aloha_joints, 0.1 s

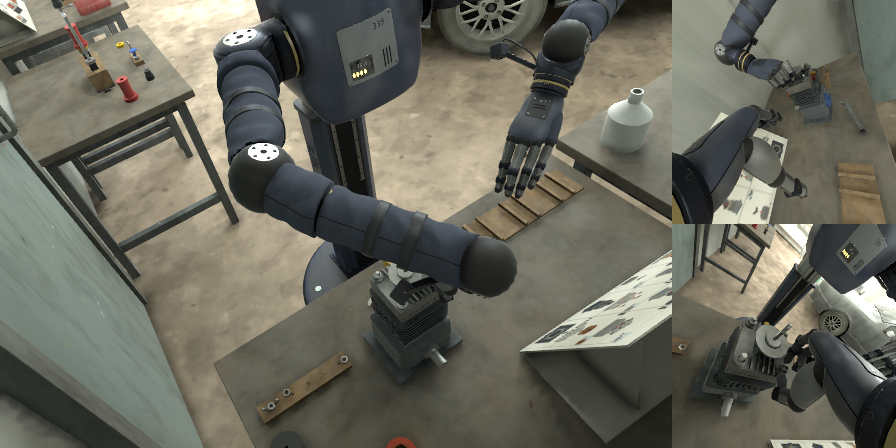R joints 93 24 -107 61 133 -105 -129, 520 -163 201, -8 3 -100, -96 26 8, 9, tips 18 30 107, 18 64 107, 7 43 74, -10 40 66, -22 39 59. L joints 84 57 -87 126 83 -43 9, 440 75 248, 3 -19 -98, -47 87 -18, 96, tips 15 14 122, 21 -109 123, 4 -109 124, -13 -109 121, -28 -107 100. Torso joints 697. Base. Camera 896 -456 894, -63 25 -74, 52 84 -16
[1.471, 0.993, -1.516, 2.193, 1.445, -0.752, 0.164, 1.00, 0.015, 0.014, 0.122, 0.021, -0.109, 0.123, 0.004, -0.109, 0.124, -0.013, -0.109, 0.121, -0.028, -0.107, 0.100, 1.625, 0.417, -1.862, 1.061, 2.313, -1.826, -2.249, 0.09, 0.018, 0.030, 0.107, 0.018, 0.064, 0.107, 0.007, 0.043, 0.074, -0.010, 0.040, 0.066, -0.022, 0.039, 0.059, 0.697, 0.000, 0.000, 0.000]

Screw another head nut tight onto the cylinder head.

[1.471, 0.992, -1.517, 2.193, 1.444, -0.752, 0.165, 1.00, 0.015, 0.015, 0.122, 0.021, -0.108, 0.123, 0.004, -0.109, 0.124, -0.013, -0.110, 0.121, -0.028, -0.107, 0.099, 1.625, 0.418, -1.862, 1.061, 2.313, -1.826, -2.249, 0.05, 0.018, 0.034, 0.107, 0.018, 0.061, 0.108, 0.007, 0.043, 0.074, -0.010, 0.040, 0.066, -0.022, 0.039, 0.059, 0.697, 0.000, 0.000, 0.000]
